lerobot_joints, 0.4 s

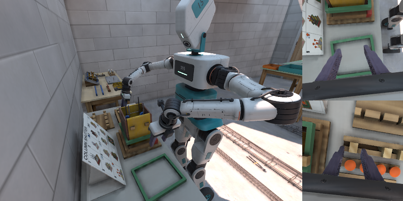R joints 65 60 -79 103 65 -70 42, 504 -309 858, 26 2 -97, 5 -100 0, 44. L joints 98 70 -105 111 108 -64 -48, 426 239 962, 5 -42 -91, -99 -12 -1, 60. Torso joints 402. Base. Camera 632 719 1439, -32 -84 -44, -93 37 -3
{"right_j1.pos": 64.5, "right_j2.pos": 60.1, "right_j3.pos": -79.1, "right_j4.pos": 103.0, "right_j5.pos": 65.2, "right_j6.pos": -70.4, "right_j7.pos": 42.2, "right_grip.pos": 34, "left_j1.pos": 97.5, "left_j2.pos": 70.0, "left_j3.pos": -104.5, "left_j4.pos": 111.1, "left_j5.pos": 108.0, "left_j6.pos": -64.1, "left_j7.pos": -48.0, "left_grip.pos": 47, "t1.pos": 401.6, "forward.pos": 0.0, "left.pos": 0.0, "turn_left.pos": 0.0}

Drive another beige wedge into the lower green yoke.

{"right_j1.pos": 61.7, "right_j2.pos": 59.0, "right_j3.pos": -79.9, "right_j4.pos": 100.1, "right_j5.pos": 62.9, "right_j6.pos": -67.1, "right_j7.pos": 42.8, "right_grip.pos": 34, "left_j1.pos": 97.5, "left_j2.pos": 70.1, "left_j3.pos": -104.5, "left_j4.pos": 111.1, "left_j5.pos": 108.0, "left_j6.pos": -64.1, "left_j7.pos": -48.0, "left_grip.pos": 47, "t1.pos": 401.7, "forward.pos": 0.0, "left.pos": 0.0, "turn_left.pos": 0.0}
